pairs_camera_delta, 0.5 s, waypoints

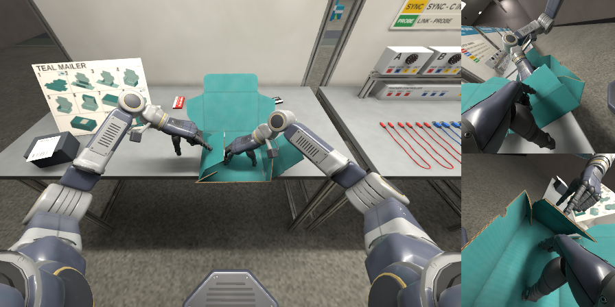R 37 38 665, -2 65 76, -100 -8 4, 96, tips 15 -9 123, 21 104 125, 4 106 125, -13 106 122, -28 104 102. L -131 -10 608, 20 64 74, -98 14 14, 72, tips 15 12 123, 15 -106 123, 6 -44 75, -10 -40 66, -22 -39 60. Base. Head 0 49. Camera 1400, 0 -66 -75

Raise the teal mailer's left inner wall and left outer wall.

R: position x=+1 y=+6 z=+5 rotation rx=-0.6 ry=+0.6 rz=-0.9 grip=-1 thumb thumb_x=+1 thumb_y=+2 thumb_z=+0 index index_x=+0 index_y=+2 index_z=-1 middle middle_x=+0 middle_y=+1 middle_z=+0 ring ring_x=+0 ring_y=+0 ring_z=+0 little little_x=+0 little_y=+1 little_z=+0 | L: position x=-88 y=+15 z=-3 rotation rx=+1.2 ry=+9.7 rz=-16.1 grip=+1 thumb thumb_x=+0 thumb_y=+0 thumb_z=+0 index index_x=+1 index_y=-3 index_z=-2 middle middle_x=+0 middle_y=+0 middle_z=+0 ring ring_x=+0 ring_y=+0 ring_z=+0 little little_x=+0 little_y=+0 little_z=+0 | head pan=-0.1 tilt=+0.0
